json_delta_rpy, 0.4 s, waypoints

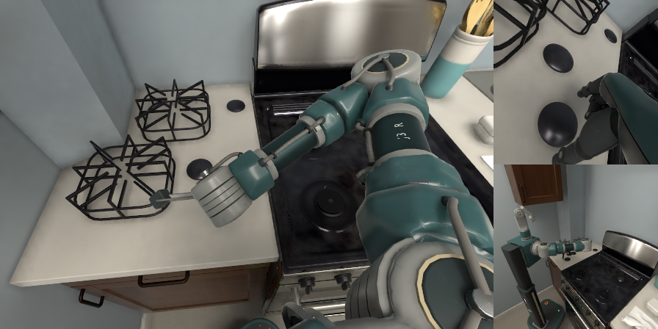R 395 -134 46, 0 0 -100, 90 -43 0, 63, tips 15 -7 124, 15 100 125, 6 43 74, -10 40 66, -21 40 59. Base. Head -31 52. Camera 118 -41 553, 53 -31 -79, -51 -86 0

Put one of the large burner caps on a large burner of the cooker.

{"arm": {"position": {"x": -0.7, "y": 0.5, "z": -1.4}, "rotation": {"roll": 0.1, "pitch": 0.1, "yaw": 0.5}, "thumb": {"thumb_x": 0.1, "thumb_y": 0.1, "thumb_z": 0.0}, "index": {"index_x": 0.0, "index_y": 0.0, "index_z": 0.2}, "middle": {"middle_x": 0.0, "middle_y": 0.2, "middle_z": -0.2}, "ring": {"ring_x": -0.1, "ring_y": 0.0, "ring_z": -0.5}, "little": {"little_x": -0.4, "little_y": 0.0, "little_z": -0.5}}, "base": {"forward": -0.1, "left": 0.2, "turn_left": 0.0}}
